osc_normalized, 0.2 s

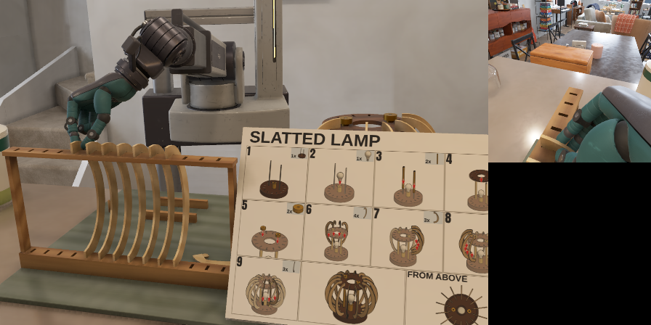R 743 -199 1165, 54 -15 -83, -26 -97 0, 0, tips 15 41 122, 24 56 121, 7 55 123, -8 30 71, -17 31 62. Base. Camera 1659 70 1412, -95 1 -30, 2 100 -3

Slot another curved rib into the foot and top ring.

[0.000, 0.000, 0.000, 0.000, 0.000, 0.000, 1.00, 0.000, 0.000, 0.000, 0.000, 0.000, 0.000, 0.000, 0.000, 0.000, 0.000, -0.002, -0.008, 0.000, 0.004, -0.008, 0.000, 0.000, 0.000]
